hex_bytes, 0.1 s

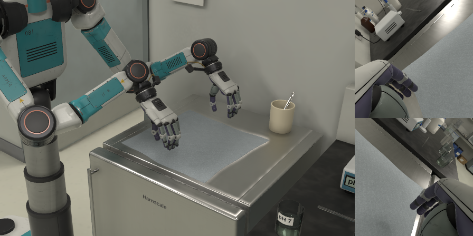R -24 693 1237, 2 100 -1, 78 -2 -63, 52, tips 15 14 122, 21 81 123, 4 82 123, -12 82 120, -28 83 106. L 165 694 1447, -1 100 0, -75 -1 67, 52, tips 15 -14 122, 21 -81 123, 4 -81 123, -12 -82 120, -28 -83 106. Camera 758, 1 45 89, 100 -1 0

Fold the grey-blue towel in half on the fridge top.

7D580380E81A7FE83F71A8008008008008008008008008008008008008008008008008008008008008006F3800800800800800800800800800800800800800800800
